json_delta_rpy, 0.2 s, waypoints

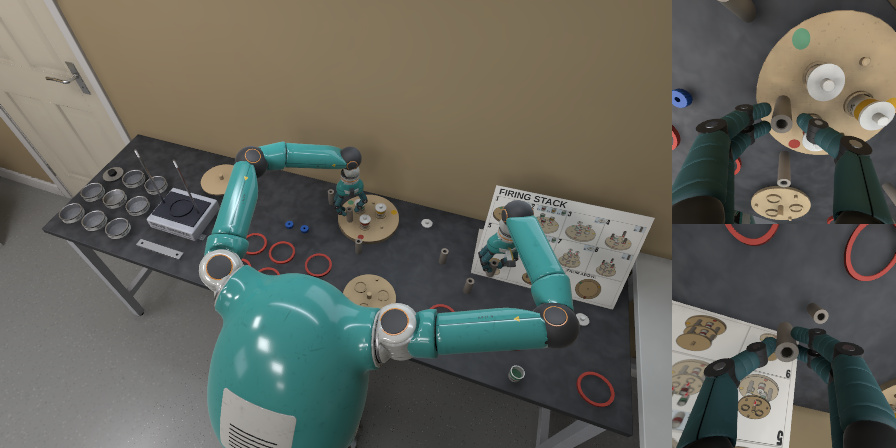R 464 -429 131, 0 0 -100, -39 92 0, 14, tips 0 -15 145, 12 16 147, -12 15 147. L 568 64 77, -3 1 -100, 50 -87 -2, 28, tips 0 23 146, 12 -22 146, -12 -22 146. Base. Camera -323 -292 1200, 57 26 -78, 37 -93 -5

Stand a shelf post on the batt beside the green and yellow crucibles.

{"right": {"position": {"x": 11.3, "y": 38.4, "z": 1.0}, "rotation": {"roll": 0.0, "pitch": 0.0, "yaw": 4.5}, "grip": 0.00, "thumb": {"thumb_x": 0.0, "thumb_y": 5.3, "thumb_z": -1.5}, "index": {"index_x": 0.0, "index_y": -3.4, "index_z": -0.9}, "middle": {"middle_x": 0.0, "middle_y": -4.7, "middle_z": -1.7}}, "left": {"position": {"x": 8.6, "y": 11.2, "z": 27.0}, "grip": 0.28, "thumb": {"thumb_x": 0.0, "thumb_y": 3.8, "thumb_z": 0.0}, "index": {"index_x": 0.0, "index_y": -3.9, "index_z": 0.0}, "middle": {"middle_x": 0.0, "middle_y": -3.6, "middle_z": 0.2}}}
